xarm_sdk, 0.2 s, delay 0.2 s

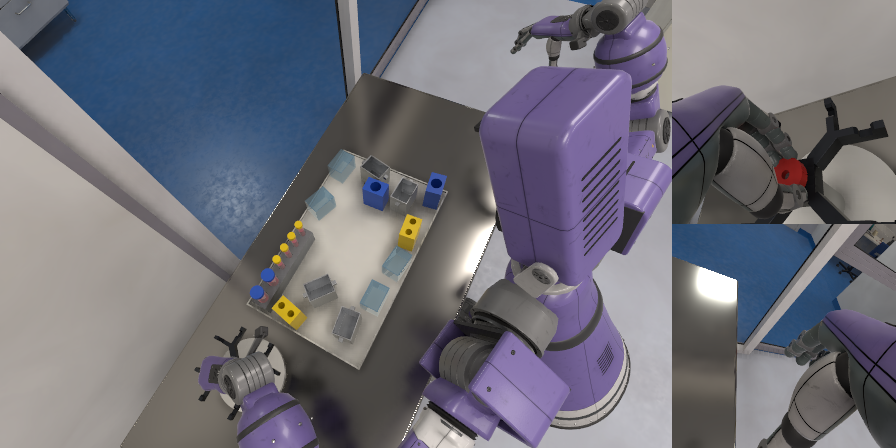R 323 -517 282, 0 0 -100, 96 -27 0, 96, tips 15 -12 123, 21 106 124, 4 106 125, -12 107 122. L 429 492 146, -1 0 -100, -82 -58 1, 24, tips 17 -27 124, 24 -65 125, 6 -66 125, -10 -42 56. Base. Camera 150 319 1030, 34 -25 -91, -76 -65 -11
right.set_servo_cartesian([322.8, -517.3, 282.4, 179.8, 0.1, 74.6])
right.set_gripper_position(850)
right.move_thumb(15.0, -12.0, 123.1)
right.move_index(21.1, 105.7, 124.2)
right.move_middle(4.0, 106.2, 125.3)
right.move_ring(-12.5, 106.7, 121.6)
left.set_servo_cartesian([428.9, 492.2, 146.5, 179.7, 0.6, -54.7])
left.set_gripper_position(209)
left.move_thumb(17.4, -26.9, 124.4)
left.move_index(23.6, -64.6, 125.3)
left.move_middle(6.4, -66.3, 125.0)
left.move_ring(-10.1, -42.0, 56.1)
base.move(0.0, 0.0, 0.0)

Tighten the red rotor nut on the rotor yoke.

right.set_servo_cartesian([322.8, -517.1, 282.7, 179.8, 0.2, 74.6])
right.move_thumb(14.9, -11.9, 123.1)
right.move_index(21.1, 105.6, 124.3)
right.move_middle(3.9, 106.2, 125.3)
right.move_ring(-12.6, 106.7, 121.6)
left.set_servo_cartesian([428.0, 495.0, 146.4, 179.7, 0.1, -98.8])
left.set_gripper_position(75)
left.move_thumb(15.1, -49.7, 117.4)
left.move_index(22.6, -53.4, 122.2)
left.move_middle(5.9, -56.7, 121.8)
left.move_ring(-10.1, -43.0, 55.2)
base.move(-0.2, 0.1, 0.0)
